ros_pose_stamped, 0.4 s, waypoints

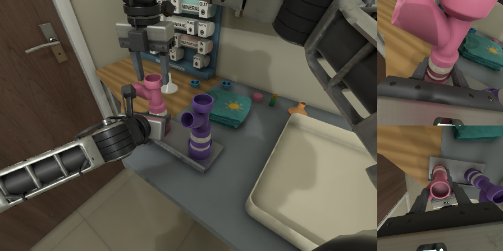R 523 -90 186, -1 0 -100, -60 -80 0, 57. L 522 -89 61, 74 -52 -44, -58 -82 -1, 51. Base. Head -21 43. Camera 117 -30 395, 68 -26 -68, -36 -93 0
right_pose: {position: {x: 0.5234, y: -0.0905, z: 0.1856}, orientation: {x: 0.948, y: -0.319, z: -0.003, w: 0.001}}
right_gripper: {position: 0.0567}
left_pose: {position: {x: 0.5216, y: -0.0891, z: 0.0614}, orientation: {x: 0.807, y: -0.259, z: 0.506, w: 0.159}}
left_gripper: {position: 0.0508}
base: {forward: 0.0000, left: 0.0000, turn_left: 0.000}
head: {pan: -0.367, tilt: 0.751}

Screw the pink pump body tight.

right_pose: {position: {x: 0.5234, y: -0.0905, z: 0.1855}, orientation: {x: 0.947, y: -0.320, z: -0.003, w: 0.001}}
right_gripper: {position: 0.0345}
left_pose: {position: {x: 0.5221, y: -0.0890, z: 0.0617}, orientation: {x: 0.807, y: -0.259, z: 0.506, w: 0.158}}
left_gripper: {position: 0.0408}
base: {forward: -0.0003, left: 0.0001, turn_left: 0.000}
